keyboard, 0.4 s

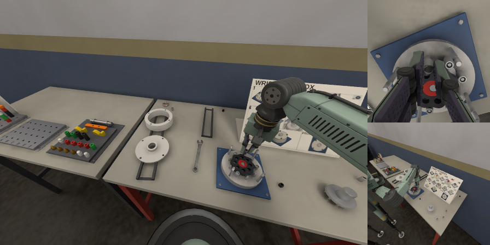R 251 400 293, 1 100 4, 82 2 -57, 12. Base. Head 12 42. Camera 488, 0 67 74, 100 0 0

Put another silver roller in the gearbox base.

> f3 x12
